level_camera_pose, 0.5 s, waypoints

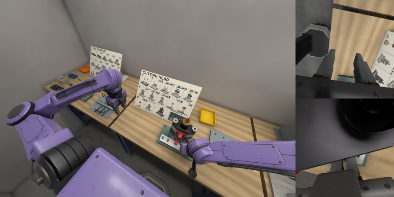R 204 590 168, 2 95 32, 100 0 -7, 12. L -152 451 333, 0 100 0, 49 0 87, 42. Base. Camera 651, 0 73 68, 100 0 0
R551647292502595532600500493012 L462613333500600500549500587042 B500500500

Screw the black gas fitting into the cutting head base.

R551650292502595532600500493000
